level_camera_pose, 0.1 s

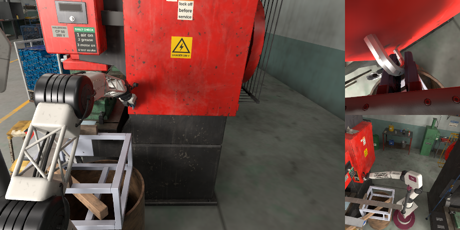R -234 581 1310, 23 77 60, 93 0 -37, 10. Camera 1714, 2 44 90, 100 -5 0
R442645577523577560593500463010

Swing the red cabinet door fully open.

R441645577524577559593500463000
